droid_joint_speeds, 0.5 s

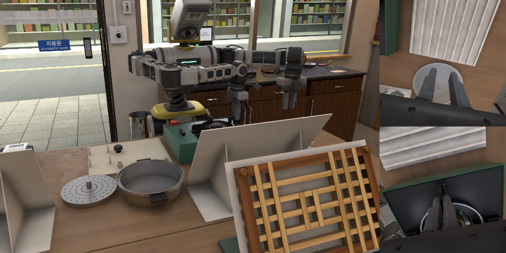R joints 87 -12 -88 84 -93 92 5, 330 145 114, 0 0 -100, 100 0 0, 5. L joints 88 65 -77 101 91 -102 36, 432 334 174, -1 0 -100, 1 100 0, 24. Torso joints 379. Base. Camera 1477 -443 564, -89 29 -36, 31 95 -1

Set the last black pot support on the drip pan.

[-0.03, 0.00, -0.03, -0.01, -0.02, -0.03, 0.00, 0.96, 0.00, 0.00, 0.00, 0.00, 0.00, 0.00, 0.00, 0.78, 0.000, 0.000, 0.000, 0.000]
